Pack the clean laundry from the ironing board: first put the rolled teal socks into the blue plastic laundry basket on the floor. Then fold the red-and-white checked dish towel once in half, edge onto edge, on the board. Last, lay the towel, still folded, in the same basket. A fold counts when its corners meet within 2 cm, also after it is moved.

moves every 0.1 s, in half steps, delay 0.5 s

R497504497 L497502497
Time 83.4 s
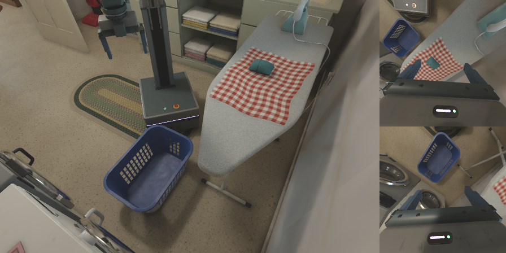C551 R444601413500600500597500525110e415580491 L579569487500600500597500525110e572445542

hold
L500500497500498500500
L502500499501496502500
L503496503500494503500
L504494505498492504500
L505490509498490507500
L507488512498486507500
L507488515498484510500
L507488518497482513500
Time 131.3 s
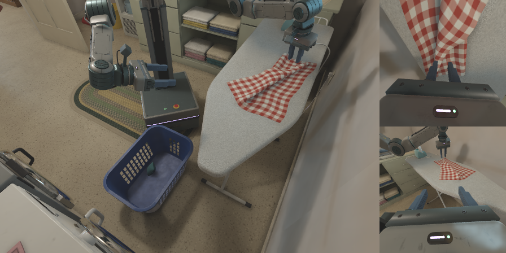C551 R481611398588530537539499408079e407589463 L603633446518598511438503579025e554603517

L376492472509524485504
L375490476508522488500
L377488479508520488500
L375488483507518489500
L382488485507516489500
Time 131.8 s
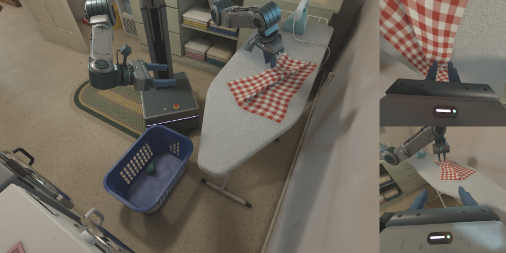C551 R481611398588530537539499408079e407589463 L576632439533593513459503591027e532612511

L417490490
L459496494
hold
L500504497500500500500
hold
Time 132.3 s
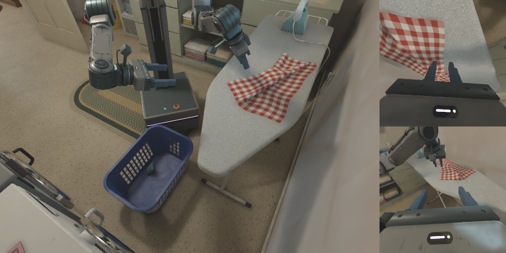C551 R481611398588530537539499408079e407589463 L549629434544589511474501597029e508616508

hold
hold
hold
L499504496
hold
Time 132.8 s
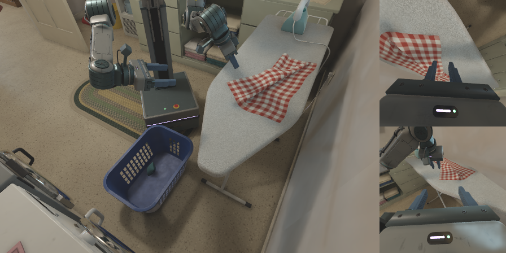C551 R481611398588531537539499408079e407589463 L542628434546588511477500597029e499616508

L499504496
hold
hold
L500520490497502513500
L500536484493504526500
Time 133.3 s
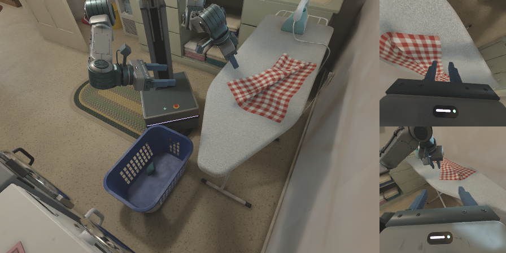C551 R481611398588530537539499408079e407589463 L541628434547588511477500597029e499616508

L500546482489504537500
L500544482489504540500
L496540483490502542500
L495536484490500542500
L494532487490498542500
L494528487490498542500
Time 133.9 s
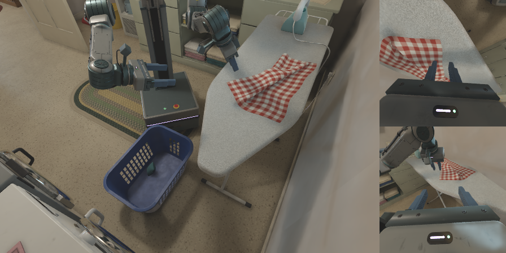C551 R480611398588530537539499408079e407589463 L541631432538592508479500598029e501616508

L494524489490496542500
L494522489490496542500
L495518491490494542500
L494514489492494540500
L495510491492494540500
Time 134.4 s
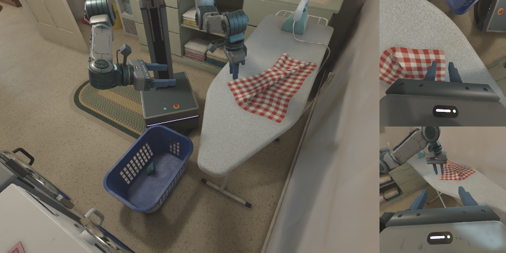C551 R481611398588530537539499408079e407589463 L541639429508600500479501598029e513616509

L495508491493494539500
L498506494494496528500
hold
hold
hold
